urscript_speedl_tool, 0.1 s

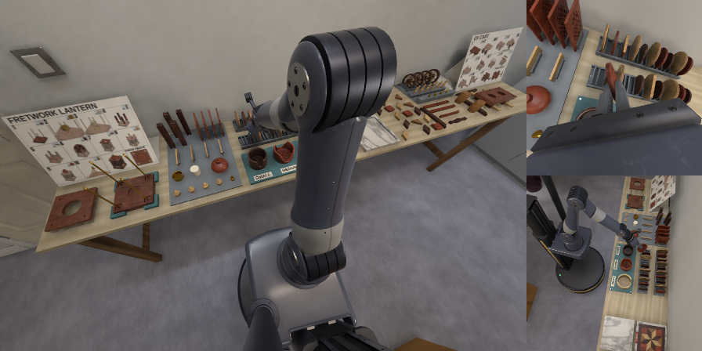R -33 511 586, -19 73 66, 67 -40 63, 8. Base. Head -12 57. Camera 1486, 0 84 54, 100 0 0

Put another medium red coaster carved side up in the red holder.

speedl(in_tool([-0.067, 0.023, -0.032, -0.19, 0.21, -0.56]), a=5)
rq_move(255)
set_base([0.000, 0.000, 0.00])
set_head([0.00, 0.00])
